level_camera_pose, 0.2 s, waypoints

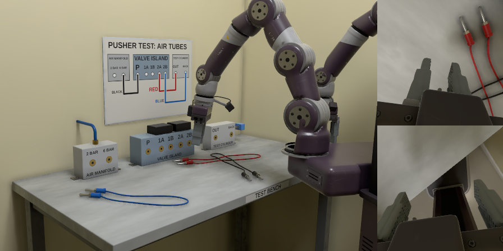R 465 299 1361, 0 100 0, 97 0 23, 94. L 32 291 1304, -15 99 2, 24 1 97, 28. Base. Camera 393, 0 18 98, 100 -1 0
R616575590500600500597500523094 L508573576485599502524501597028 B500500500

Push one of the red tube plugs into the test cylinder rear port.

L505576588480598499496500600028
